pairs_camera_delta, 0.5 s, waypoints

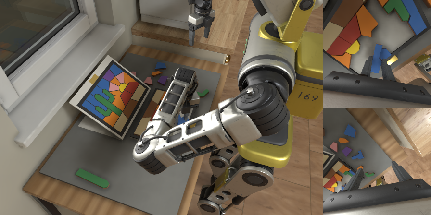R 162 -300 1119, 0 67 75, 76 -48 43, 81. L 75 41 995, -1 66 75, 97 -18 17, 26. Base. Camera 839, 0 -66 -75

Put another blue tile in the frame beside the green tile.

R: position x=+0 y=+0 z=+0 | L: position x=+10 y=-37 z=+33 rotation rx=+0.3 ry=-22.7 rz=-25.7 grip=-3 | base forward=+0 left=+0 turn_left=+0.0
